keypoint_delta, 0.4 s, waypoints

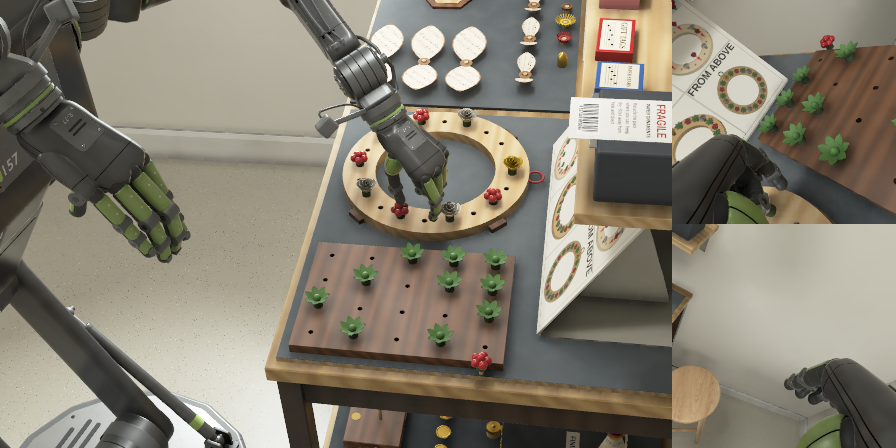R -273 718 802, 0 100 0, 90 0 -43, 96, tips 15 -12 123, 21 106 124, 4 106 125, -13 107 122, -28 104 102. L 15 1148 1269, 0 100 -2, -75 2 66, 31, tips 14 -15 124, 15 -78 125, 6 -44 74, -10 -40 66, -21 -39 60. Base. Camera 1217, -6 68 73, 100 9 0

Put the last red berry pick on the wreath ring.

R500500501500499499500499500 L515477441502499495501499508t501499501i500500500m500500500r500500500l500500500 B500500500
